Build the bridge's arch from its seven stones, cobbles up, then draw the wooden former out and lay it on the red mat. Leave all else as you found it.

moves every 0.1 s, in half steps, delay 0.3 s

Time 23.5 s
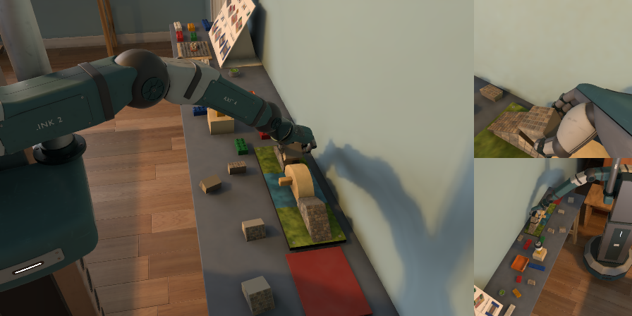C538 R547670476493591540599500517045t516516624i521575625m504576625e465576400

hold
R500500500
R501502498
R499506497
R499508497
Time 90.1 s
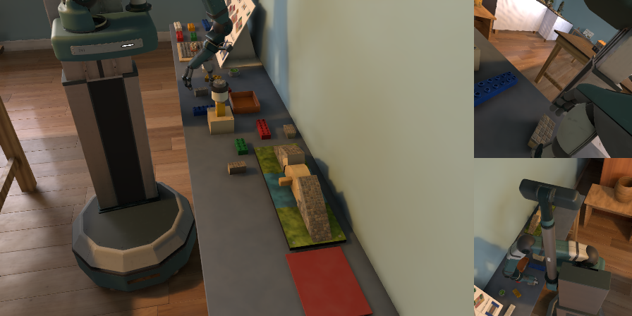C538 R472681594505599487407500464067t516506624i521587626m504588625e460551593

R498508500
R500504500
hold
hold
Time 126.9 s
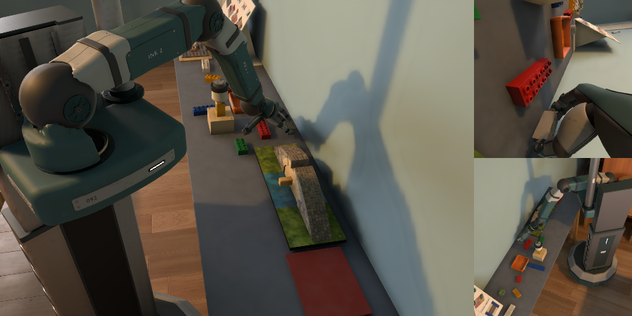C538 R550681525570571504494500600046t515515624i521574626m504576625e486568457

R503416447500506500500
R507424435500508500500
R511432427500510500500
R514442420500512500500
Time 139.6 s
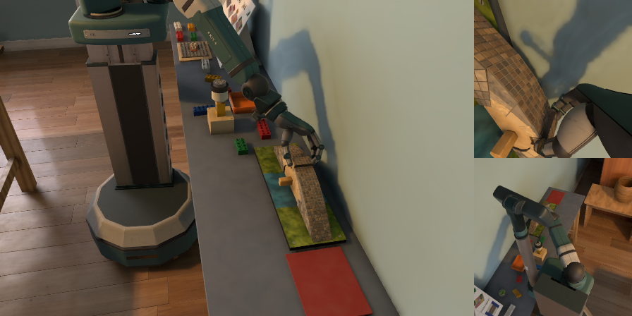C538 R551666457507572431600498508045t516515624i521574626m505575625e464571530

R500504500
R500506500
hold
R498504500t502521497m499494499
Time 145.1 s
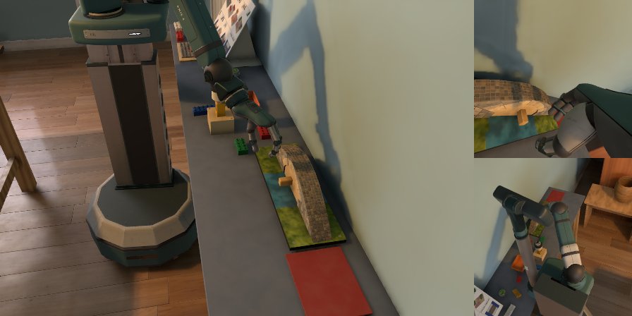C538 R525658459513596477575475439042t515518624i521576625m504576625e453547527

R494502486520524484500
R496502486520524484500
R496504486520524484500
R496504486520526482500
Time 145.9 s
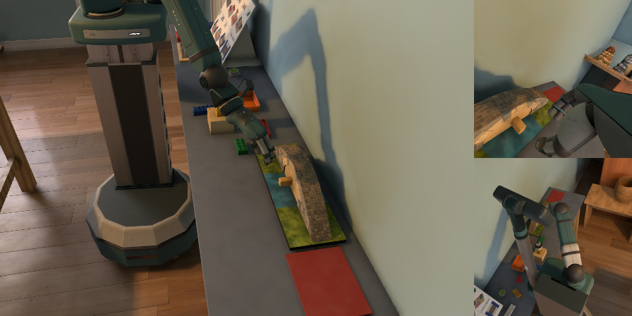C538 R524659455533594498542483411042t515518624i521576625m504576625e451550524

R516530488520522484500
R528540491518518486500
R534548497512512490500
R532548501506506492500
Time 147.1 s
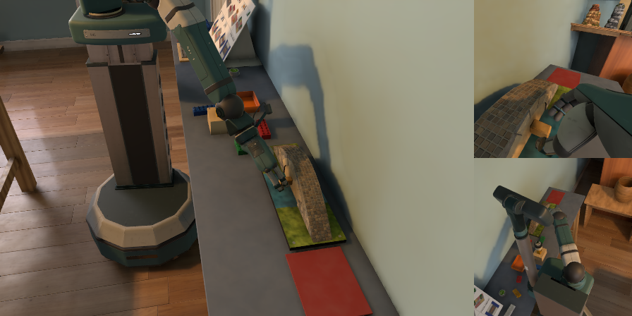C538 R537678453552585509517499402042t515518624i521576625m504576625e457573521

hold
hold
hold
R500498502
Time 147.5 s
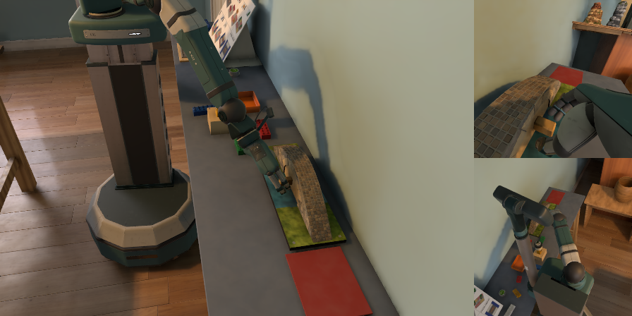C538 R539680453552585509518500402042t515518624i521576625m504576625e457577522

R502496502
hold
hold
R500498500
hold
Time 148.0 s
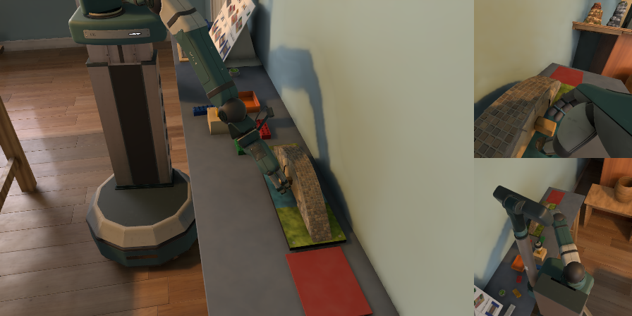C538 R539680453552585509518500402042t515518624i521576625m504576625e457577522

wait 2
Rt500505500i500496500m500495500
hold
Rt500505500m500495500
Rt500504500i500496500m500495500
Rt500504500m500495500
Rt500504500i500496500m500495500
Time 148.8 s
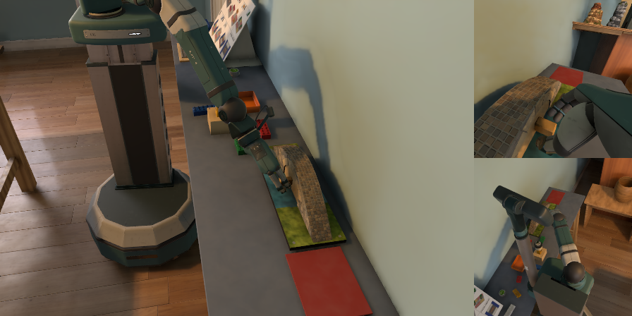C538 R539680453552585509518500402036t515522624i521573625m504572625e457577522

Rt500504500i500496500m500495500
Rt500504500m500495500
Rt500504500i501496500m500495500
Rt500504500i501496500m500495500
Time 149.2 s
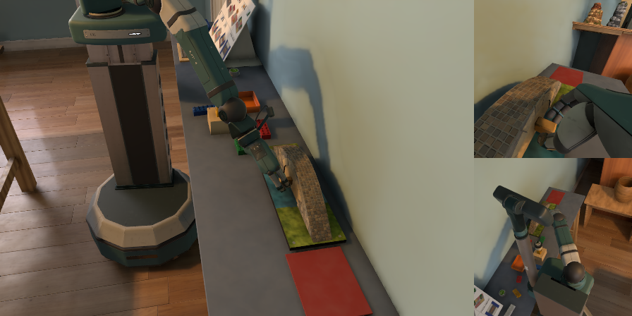C538 R539680453552585509518500402027t515526624i521569625m504566625e457577522

Rt500504500m500495500
Rt500499500i500496501m500500499
Ri500496500m500501499
Ri500495500
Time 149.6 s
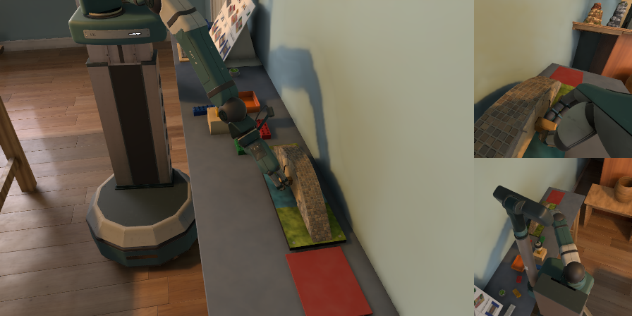C538 R539680453552585509518500402018t515530625i521564625m504561626e457577522

Rt500504499i500497499m500499500
Rt501510498i499494498m500496499
R500500500500500500500t501516496i499491497m500495499
Rt501516495i499489496m500495498
Rt501516495m500495498
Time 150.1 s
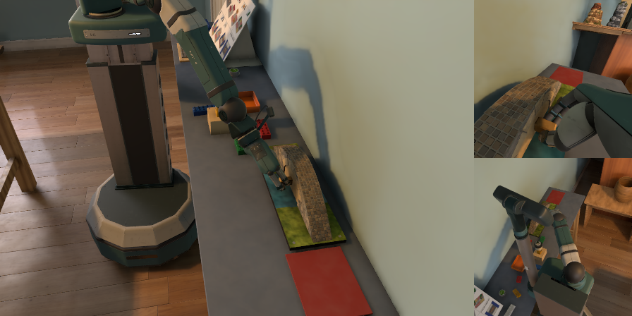C538 R539680453552585509518500402016t515530624i522560626m504561625e457577522

R498500500
hold
R496500500
R496500500
R494500498
R494500498
R494500500500500502500
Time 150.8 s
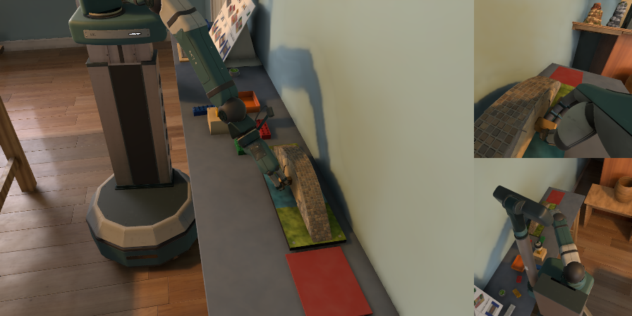C538 R539680453552585509518499402013t515532624i521560625m504560625e457577522

R494500500
hold
hold
hold
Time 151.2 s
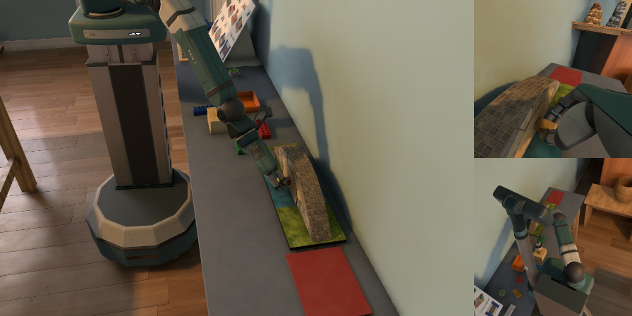C538 R537680453552585509518500402013t515532624i521560625m504560625e457576521

R498500500
R496500500
R494500498
R492500498
R492500498500500502500
R494500498
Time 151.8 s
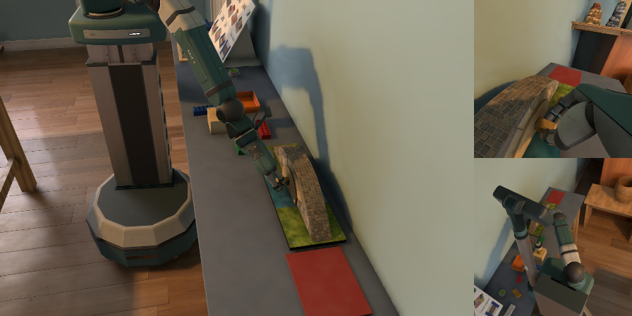C538 R537680453552585509518500402013t515532624i521560625m504560625e457576521

R496500500
R496500500
hold
hold
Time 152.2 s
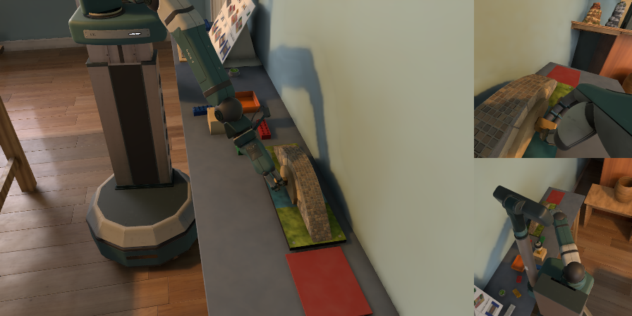C538 R535680453551586509518500402013t515532624i521560625m504560625e456575521

hold
R498500500
R496500498
R494500498
R492500498500500502500
R490500498
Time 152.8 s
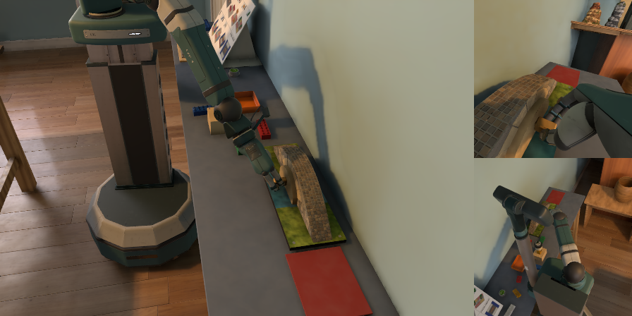C538 R535680453551586509518500402013t515532624i521560625m504560625e456575521

R488500498500500502500
R488500498
R490500496500500502500
R492500498
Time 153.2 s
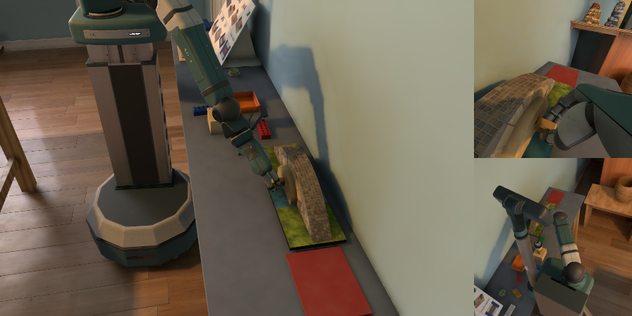C538 R533680452550586509517500402013t515532624i521560625m504560625e456574520

R494500498
hold
hold
hold
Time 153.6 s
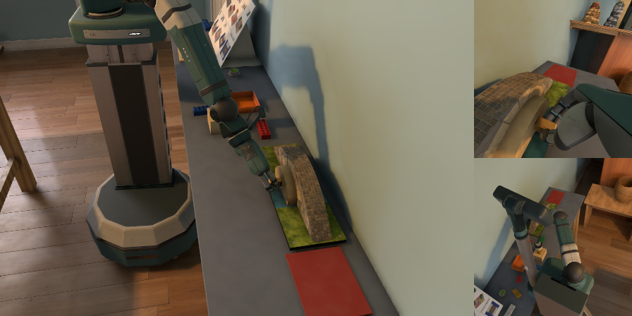C538 R531680452549587509517500402013t515532624i521560625m504560625e455573520

R496500500
R494500500
R492500498500500502500
R490500496
R488500496500500502500
R486500498498500502500
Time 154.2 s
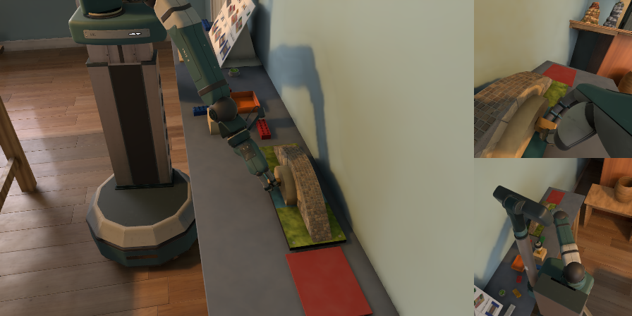C538 R531680452549587508517500402013t515532624i521560625m504560625e455572520

R486500498
R488500498500500502500
R488500496
R486500496500500504500
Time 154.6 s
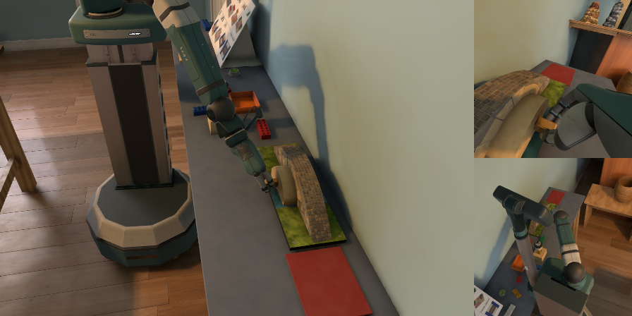C538 R529680451548587508517500402013t515532624i521560625m504560625e454571519

R486500498t500516495m501494498
R488500498
R490502498500500502500
R492502498
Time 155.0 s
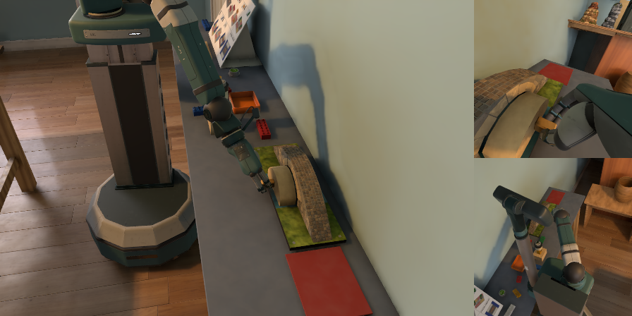C538 R526680451547588508517500402013t515532624i521560625m504560625e453570519

R494500498
hold
hold
hold
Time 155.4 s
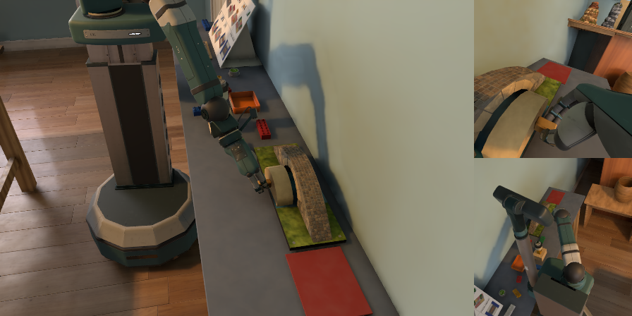C538 R524680450545589508518500402013t515532624i521560625m505560625e453569518

Rt502525490i499485494m500490495
Rt504536483i498477490m500487493
Rt504536482i498477489m500486493
Rt504536482
R498496500t505537482i493478490
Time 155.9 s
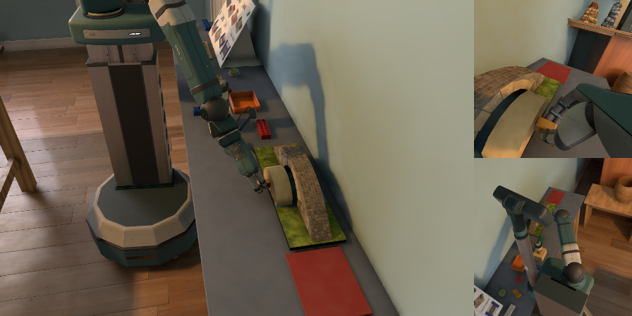C538 R524680450545589508517500402013t514532624i521559625m505560625e453569518

R496492500
R494486500
R492480498
R490476498498500500500t509536482i497477489m501485493
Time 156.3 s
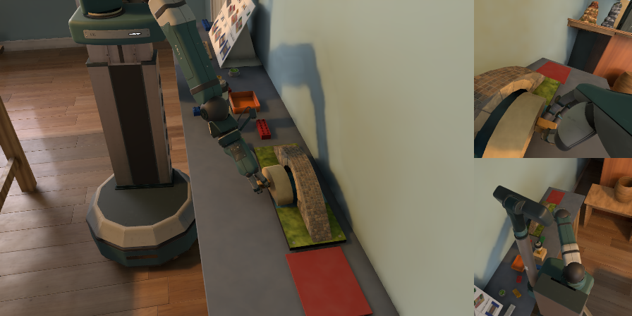C538 R523679450545589508517500402012t513533624i526558625m504560625e452569518

R488474498
R488474498
R488476500
R490478500500500500500
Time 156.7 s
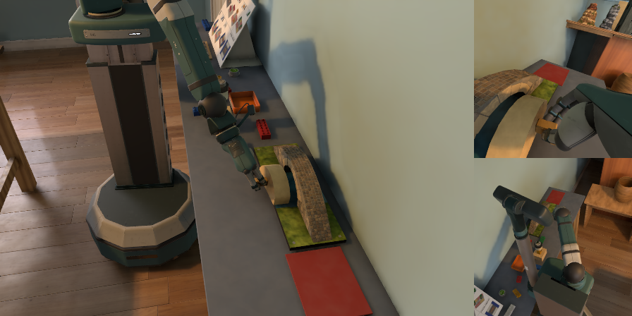C538 R522676450545589507517499401012t512533624i522559625m503560625e452565518

R490484500
R492486498
R494492500502500500500
hold
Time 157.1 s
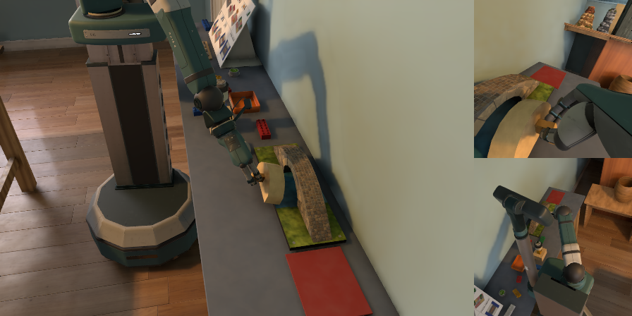C538 R519671450545589507517499401011t516533624i520559625m503559625e450560518

R500498500500500500500
hold
Rt504537482m502488494
hold
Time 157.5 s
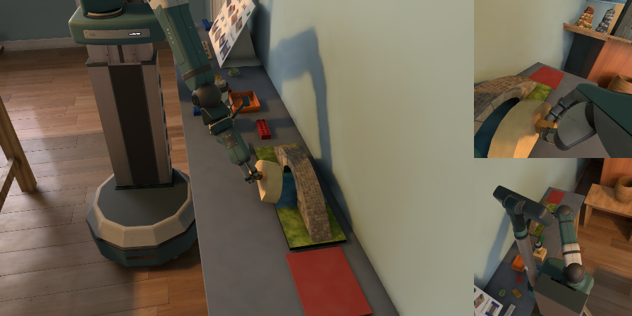C538 R518670449544589507516499401011t516533624i520559625m503559625e449558518

B506500500
B516500500
B528500500
B539500500
B549500500
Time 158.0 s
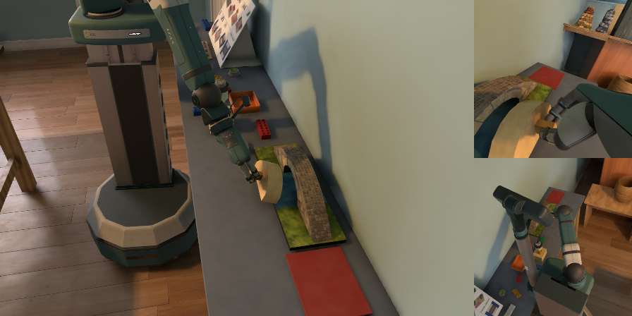C538 R518670449544589506517499401011t516533624i520559625m505559625e449558518

B557500500
B563500500
B567500500
Rt503537482 B570500500
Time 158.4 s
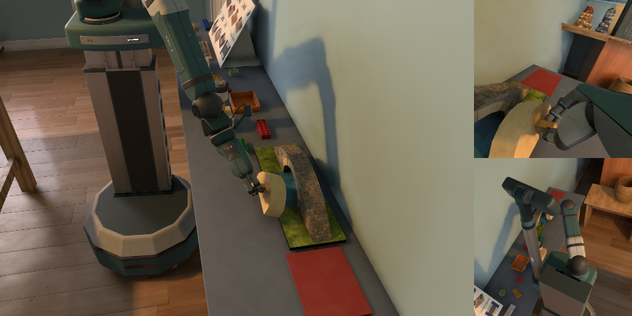C538 R519670434544589506517499401011t516533624i520559625m505559625e451558503

B570500500
B569500500
B564500500
B558500500
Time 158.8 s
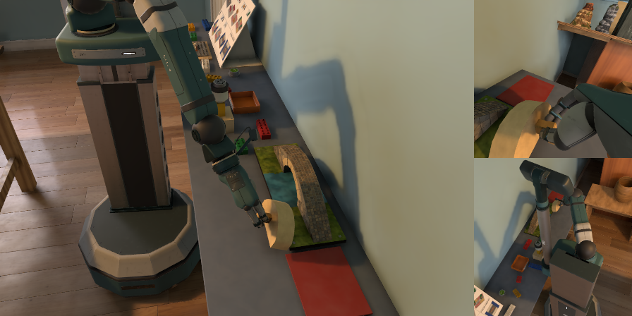C538 R521670407544589506517499401011t516533624i520559625m505559625e453558476

B550500500
B541500500
B530500500
B518500500
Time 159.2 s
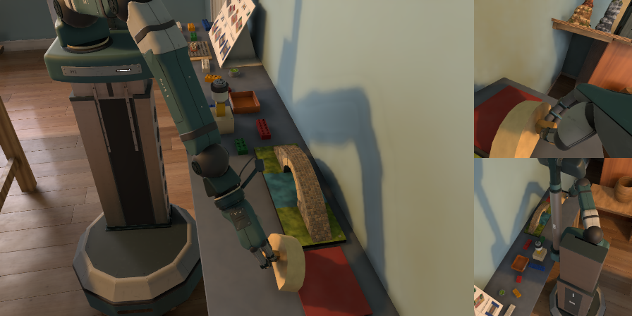C538 R524670380544589507517499401012t515533624i520559625m505559625e455558450

hold
hold
hold
hold
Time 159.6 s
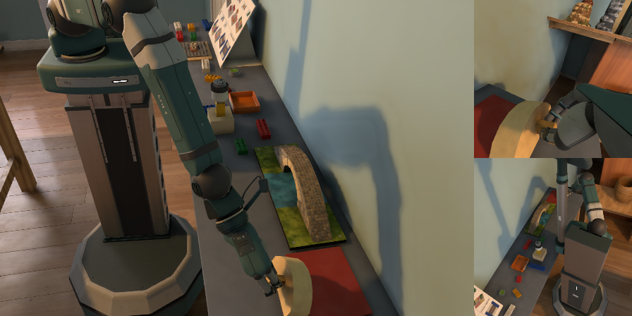C538 R525670367544589507517499401012t515533624i520559625m505559625e456558436

hold
R504498504500500498500
R510498508500502496500
R520500512500502492500
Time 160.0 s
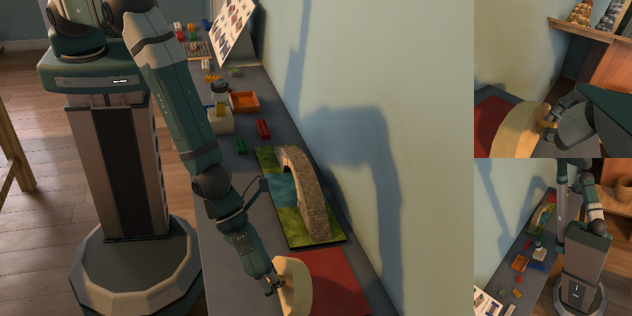C538 R525670367544589507517499401012t515533624i520559625m505559625e456558436

R530504513500502488500
R534506519500504486500
R536508521500504486500
R536508521502504486500
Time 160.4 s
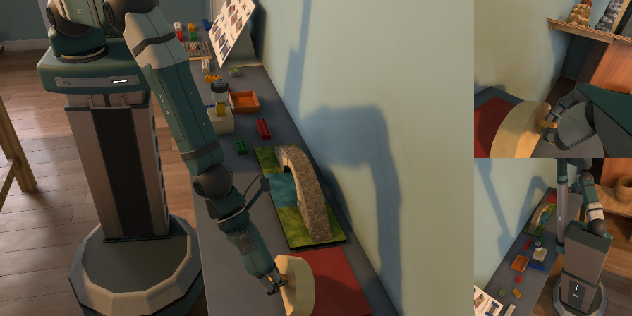C538 R527670368547588506516499401012t515533624i520559625m505559625e457559437

R536510519502504484500
R534512519500504484500
R532512519500502484500
R530514519500502484500
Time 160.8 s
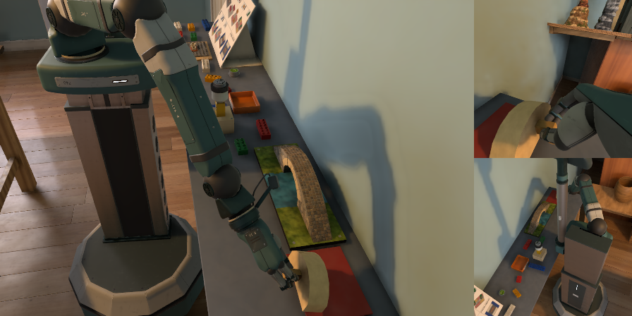C538 R534671372555583505513498401012t515533624i520559625m505559625e460562439

R528516517500504484500
R526518515502504484500
R524518514502504484500
R520520512500504484500
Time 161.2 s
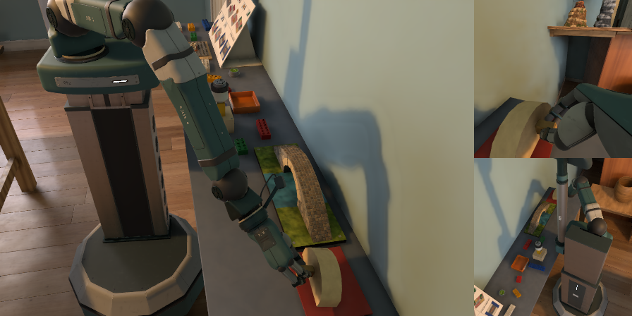C538 R541674376564577504511496401012t515533624i520559625m505559625e463567440

R516518510500502486500
R510516508500502488500
R506512506500502490500
hold
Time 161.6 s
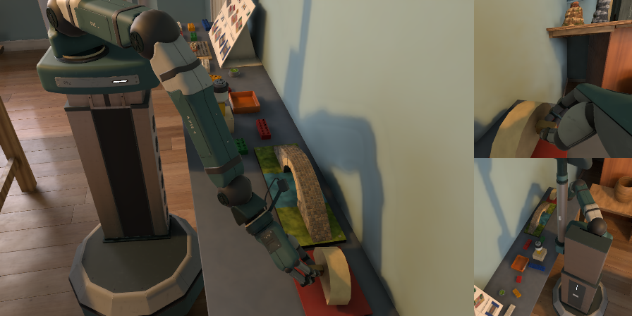C538 R547678378572569503508496400011t515533624i520559625m505559625e466574441

hold
hold
R500500500
hold
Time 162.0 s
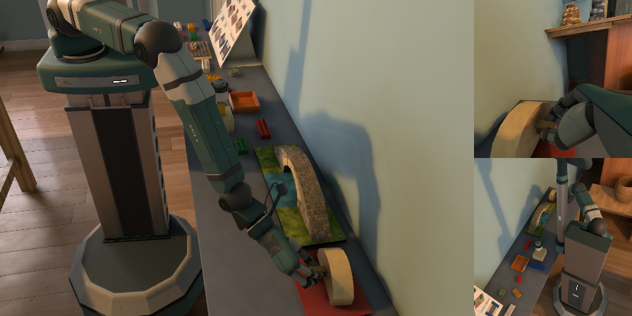C538 R549680379576565502506496400011t515533624i520559625m505559625e466579442

R500504500t503536482
R500504500
R500506502
R500504502
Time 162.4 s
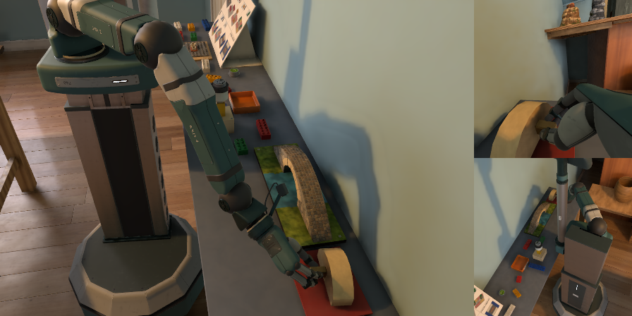C538 R549680379576565502506496400011t515533624i520559625m505559625e466579442

hold
R500502500
hold
hold
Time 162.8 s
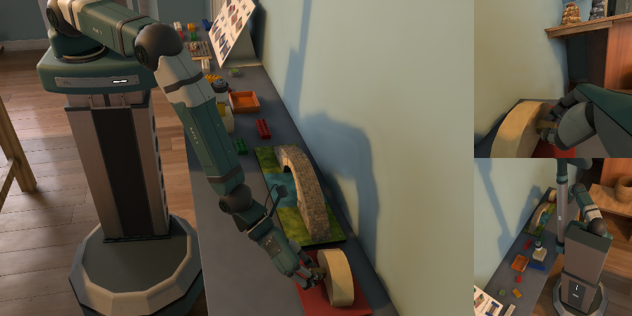C538 R549681379576565502506496400012t515533624i520559625m505559625e466580442

Rt502528488i500482492m500490495
Rt500510497i500494498m500497499
Rt500499500i500501500m500501500
Rt500497500i499503500m500503500
Rt500495500i499505500m500505500
Rt500484499i499517499m500513499
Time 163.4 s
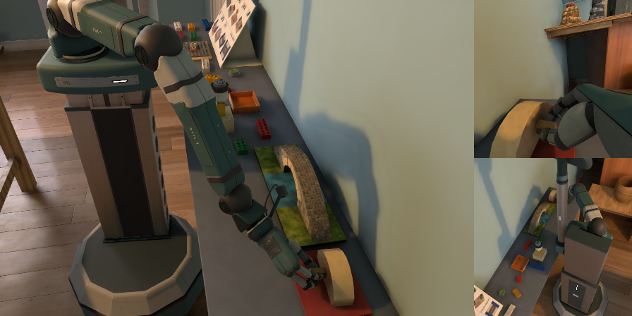C538 R549682379576565502506496400013t515532624i521560626m505560625e466580442

Rt500474499i500527499m500522500
Rt500467500i501534500m499535501
Rt500472499i501529499m499529501
Rt500482499m499522500
